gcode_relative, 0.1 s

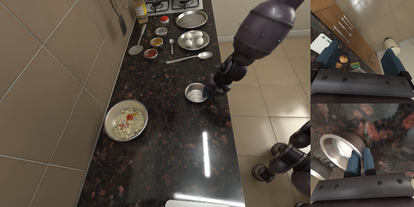R 357 -674 38, 27 -31 -91, -59 69 -41, 11. L 454 -67 360, 0 0 -100, 0 100 0, 94. Camera 708 -462 619, -21 -50 -84, -77 61 -17

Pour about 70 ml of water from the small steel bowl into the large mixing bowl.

T1 G91 G1 X-0.3 Y-0.1 Z5.9 A0.4 B-0.5 C0.5 S0.0
